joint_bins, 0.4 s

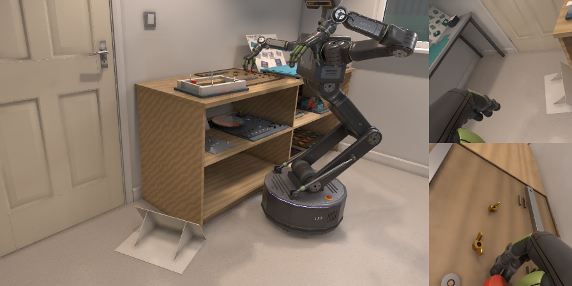R joints 113 115 -104 81 109 -73 -55, 263 -641 858, 0 0 -100, 94 33 0, 20, tips 15 30 124, 24 65 125, 6 66 125, -10 40 59, -21 38 54. L joints 67 121 -38 125 110 -72 14, 281 430 1058, 0 1 -100, -100 0 0, 96, tips 15 12 123, 21 -106 124, 4 -106 125, -13 -107 122, -28 -104 102. Torso joints 323. Base. Camera 840 1793 1254, -13 -92 -37, -99 12 3

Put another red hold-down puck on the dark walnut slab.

129 124 139 164 117 126 167 14 128 128 128 128 128 128 128 128 128 128 128 128 128 128 128 128 128 128 128 128 128 128 255 128 128 128 128 128 128 128 128 128 128 128 128 128 128 128 128 128 128 128
